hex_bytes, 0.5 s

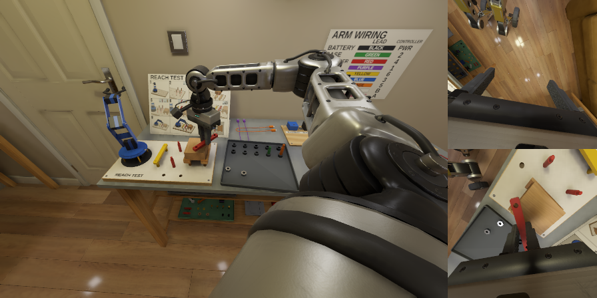R -67 325 442, 1 100 0, -77 1 64, 15. L -364 111 -199, 0 100 0, -67 0 -75, 110. Base. Head -48 40. Camera 455, 0 64 77, 100 0 0

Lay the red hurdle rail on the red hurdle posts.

9FBB6881C7EE800389FFF800800800800800800000800800800800800
